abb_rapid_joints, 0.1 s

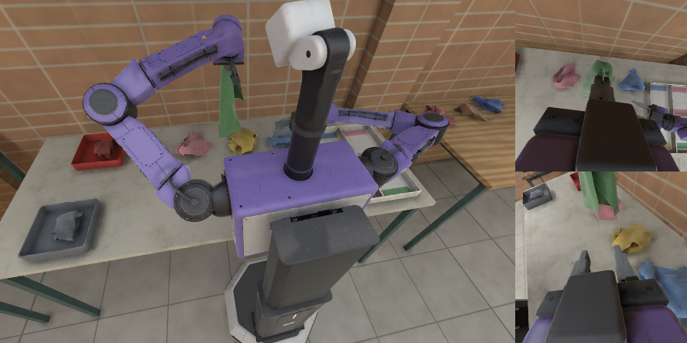R joints 100 73 71 127 -55 -27 -30, 466 -95 1022, 33 81 -48, 93 -37 0, 45. L joints 131 38 88 106 -62 -99 93, 526 88 1278, 70 -8 -71, -12 -99 0, 3. Torso joints 755. Base. Camera -283 189 1667, 63 -17 -76, -23 -97 3
T_ROB_R: MoveAbsJ [100.0,72.7,70.6,127.3,-55.1,-26.6,-29.7], vmax, fine, tool0;
T_ROB_R: g_MoveTo 45.2;
T_ROB_L: MoveAbsJ [130.9,38.4,88.4,105.7,-61.6,-99.3,92.9], vmax, fine, tool0;
T_ROB_L: g_MoveTo 2.7;
Set_torso [754.9];
Set_base [0.0,0.0,0.0];

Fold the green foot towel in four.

T_ROB_R: MoveAbsJ [92.0,63.1,79.4,117.9,-43.1,-30.0,-40.4], vmax, fine, tool0;
T_ROB_L: MoveAbsJ [130.8,38.5,88.3,106.0,-61.8,-99.2,93.2], vmax, fine, tool0;
T_ROB_L: g_MoveTo 0.0;
Set_torso [756.7];
Set_base [-0.1,0.0,0.0];
